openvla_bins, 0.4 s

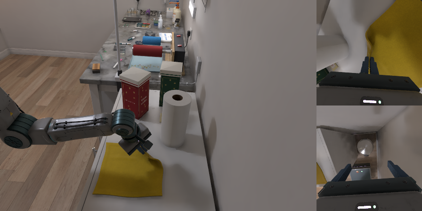R 29 381 266, -5 80 60, -5 60 -80, 110. L -60 177 820, 25 59 77, -70 65 -28, 4. Camera 687, 5 -80 -60

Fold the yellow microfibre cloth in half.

128 128 128 128 128 128 255 88 138 110 135 170 141 0
